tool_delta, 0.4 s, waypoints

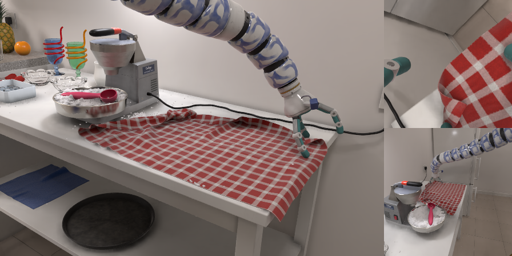R 363 373 914, 55 82 -16, -78 58 24, 127, tips 0 -59 147, 73 35 143, -66 35 144. Camera 406, 1 36 93, 100 -3 0

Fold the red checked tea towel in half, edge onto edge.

R496503510502501501467t500500500i466503504m527496503
